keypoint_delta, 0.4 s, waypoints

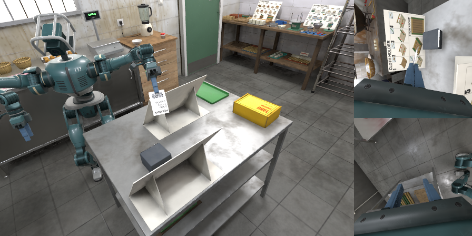R -807 654 779, 11 97 -22, -42 25 88, 52. L -128 469 848, 21 71 -68, -21 71 68, 0. Base. Camera 1634, -4 60 80, 100 6 0

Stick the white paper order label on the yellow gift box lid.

R500500500 L500500500 B494512497
